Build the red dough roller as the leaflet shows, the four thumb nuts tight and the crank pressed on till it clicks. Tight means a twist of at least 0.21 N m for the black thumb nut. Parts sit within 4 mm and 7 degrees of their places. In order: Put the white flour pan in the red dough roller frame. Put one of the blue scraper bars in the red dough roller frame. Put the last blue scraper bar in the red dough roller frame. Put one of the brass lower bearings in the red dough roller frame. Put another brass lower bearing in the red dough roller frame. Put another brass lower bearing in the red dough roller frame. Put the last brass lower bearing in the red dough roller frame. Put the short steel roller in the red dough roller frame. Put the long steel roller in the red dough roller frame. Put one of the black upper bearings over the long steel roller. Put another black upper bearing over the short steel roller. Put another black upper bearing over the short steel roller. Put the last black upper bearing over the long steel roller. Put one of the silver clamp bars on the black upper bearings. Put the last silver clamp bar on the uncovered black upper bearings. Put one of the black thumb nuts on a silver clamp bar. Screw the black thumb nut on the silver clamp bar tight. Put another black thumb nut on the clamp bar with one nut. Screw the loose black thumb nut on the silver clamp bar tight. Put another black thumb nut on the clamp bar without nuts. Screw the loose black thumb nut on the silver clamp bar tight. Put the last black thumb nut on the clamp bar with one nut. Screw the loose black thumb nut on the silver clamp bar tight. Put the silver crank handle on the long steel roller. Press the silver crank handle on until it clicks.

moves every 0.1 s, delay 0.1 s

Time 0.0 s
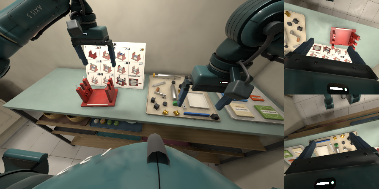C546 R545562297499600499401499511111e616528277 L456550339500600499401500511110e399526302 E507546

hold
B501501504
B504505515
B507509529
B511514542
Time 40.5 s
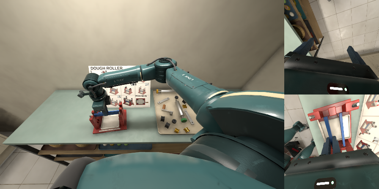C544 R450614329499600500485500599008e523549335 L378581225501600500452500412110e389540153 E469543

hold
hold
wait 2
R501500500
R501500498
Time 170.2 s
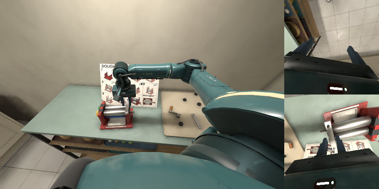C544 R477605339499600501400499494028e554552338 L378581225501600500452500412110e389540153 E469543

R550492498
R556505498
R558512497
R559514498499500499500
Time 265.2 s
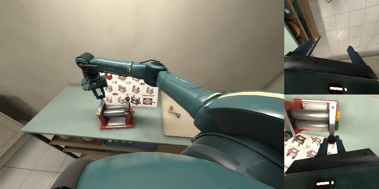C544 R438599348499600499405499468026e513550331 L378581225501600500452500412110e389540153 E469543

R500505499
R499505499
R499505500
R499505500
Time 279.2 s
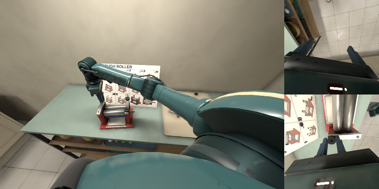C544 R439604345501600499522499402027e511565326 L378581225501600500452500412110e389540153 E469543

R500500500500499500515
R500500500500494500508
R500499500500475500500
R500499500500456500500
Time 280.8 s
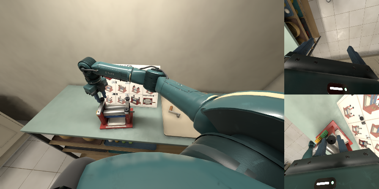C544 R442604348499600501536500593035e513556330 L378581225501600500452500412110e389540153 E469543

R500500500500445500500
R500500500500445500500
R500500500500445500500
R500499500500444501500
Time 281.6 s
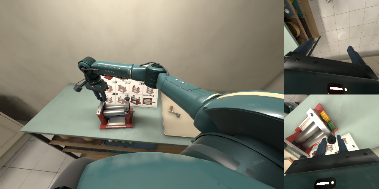C544 R439604348499600499403499526035e514552331 L378580225501600500452500412110e389540153 E469543

R500500501500469500500
R500500500500494500500
R500500500500523500500
R500500499500545500500
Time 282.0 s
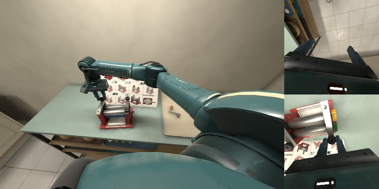C544 R438604348499600498400499495028e514551331 L378580225501600500452500412110e389540153 E469543

R500500499500554500500
R500500499500555500500
R500500500500555500500
R500500500499555500500
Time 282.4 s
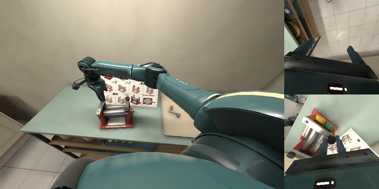C544 R440604349498600500427499568027e514553331 L378580225501600500452500412110e389540153 E469543

R500500499499556500500
R500500499499556499500e498507497
R500500499499555499500
R500500500499555500500
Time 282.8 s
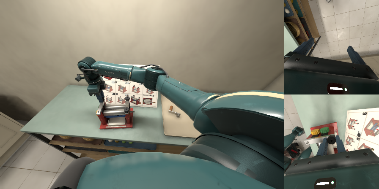C544 R441604348499600501502499600027e513555330 L378580225501600500452500412110e389540153 E469543

R500500500499555500500
R500500500499555500500
R500500500499555500500
R500500500500556500500
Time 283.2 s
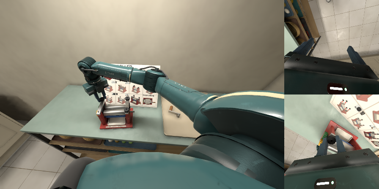C544 R442604347500600501575499566027e513557329 L378580225501600500452500412110e389540153 E469543

R500500500500556500500e499509496
R500500500500555500500
R500500500500555500500
R500500500499555500500
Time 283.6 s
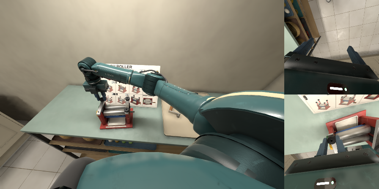C544 R441604345501600501600499498027e512560328 L378581225501600500452500412110e389540153 E469543

R500500500499556500500
R500500500500555500500
R500500500500555500500
R500500499500552500500
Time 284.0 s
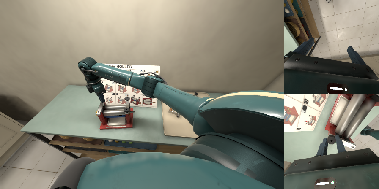C544 R440604345501600500566499425027e511562327 L378581225501600500452500412110e389540153 E469543

R500500499500532500500
R500500499500511500500
hold
hold
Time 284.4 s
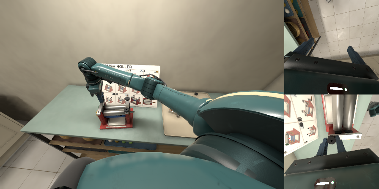C544 R439604345501600499521499402027e511564326 L378581225501600500452500412110e389540153 E469543

R500500500500498500514
R500500500500494500507
R500500500500475500500
R500500500500455500500
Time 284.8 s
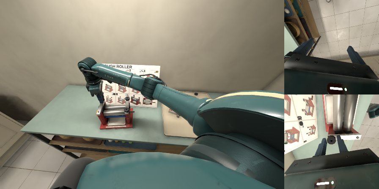C544 R439604345501600499525499403034e511564326 L378581225501600500452500412110e389540153 E469543

R500500500500447500500
R500500500500445500500e501496502
R500500501500445500500
R500500501500445500500
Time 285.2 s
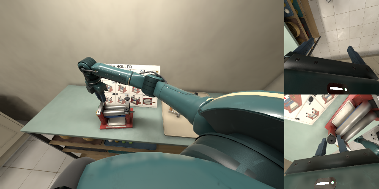C544 R441604345501600500589499455034e512561327 L378581225501600500452500412110e389540153 E469543

R501500501500444500500
R501500500500445501500
R500500500500445501500
R500500500500444500500
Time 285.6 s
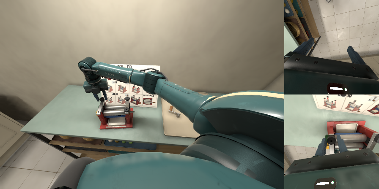C544 R442604346500600501593500536034e512558329 L378581225501600500452500412110e389540153 E469543

R499500500501445500500
R499500499500445501500
R500500500500445500500
R501500501500445500500
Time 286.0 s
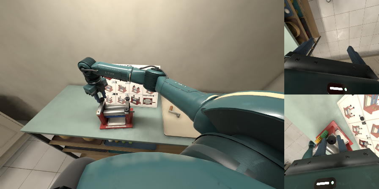C544 R442605348499600501536500593034e513556330 L378581225501600500452500412110e389540153 E469543

R500499500500445500500e501499500
R500500500500444500500
R500501499500444500500
R500500500500445501500
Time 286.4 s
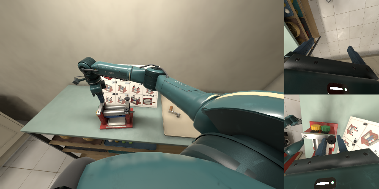C544 R441604349499600500464500593034e513555330 L378581225501600500452500412110e389540153 E469543

R500500500500445501500
R500500500500445500500
R500499500500445500500
R500500500500448500466
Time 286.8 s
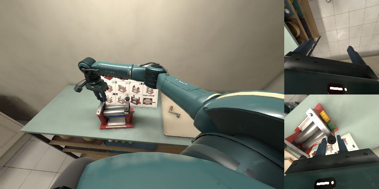C544 R439605349499600499403499526034e513553331 L378581225501600500452500412110e389540153 E469543

R500500500500468500500
R499500500500494500500
R500499500500523500500
R500500500500545500500
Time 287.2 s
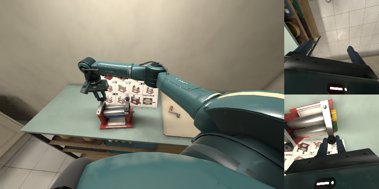C544 R438605348499600498401499490027e513551331 L378581225501600500452500412110e389540153 E469543

R500500500500554500500
R500500500500556500500
R500500500500556500500e499508498
R500500500499555500500
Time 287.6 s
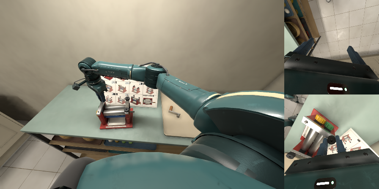C544 R440605349498600500427499568027e514553331 L378581225501600500452500412110e389540153 E469543

R500500500499555500500
R499500500499556499500
R499500500499555499500
R499500500500555500500
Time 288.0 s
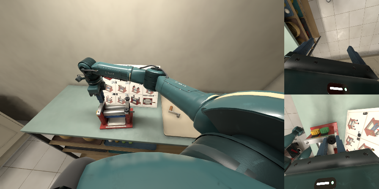C544 R441605348499600500502500600027e513555330 L378581225501600500452500412110e389540153 E469543

R500500500500555500500
R500500500500556500500
R500500500500556500500
R499500501500555500500
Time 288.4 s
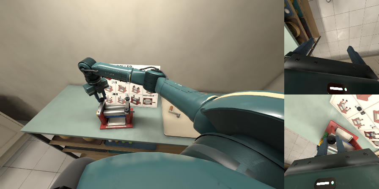C544 R442605347500600501576500565027e513557329 L378581225501600500452500412110e389540153 E469543

R500500501500555500500e498508497
R500500501500556500500
R500500501500555500500
R500500501500555500500
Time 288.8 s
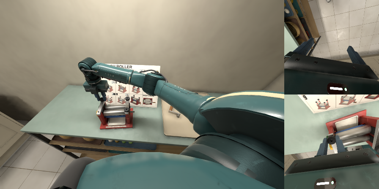C544 R441605345500600501599500488027e512560328 L378581225501600500452500412110e389540153 E469543

R500500501500555500500
R500500500500555500500
R500500500499556500500
R500500500499552500500
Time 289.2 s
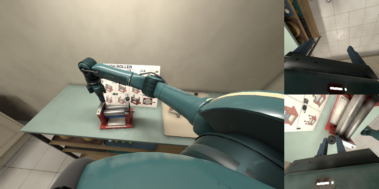C544 R440605345501600500558500418027e512562327 L378581225501600500452500412110e389540153 E469543

R500500500499532499500
R500500500500511499500
R500500500500502500500
hold
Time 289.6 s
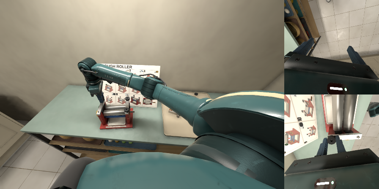C544 R439605345501600499522499402027e511564326 L378581225501600500452500412110e389540153 E469543

R500500500500500500514
R500499500500499500508
R500499500500494500500
R500499500500475500500
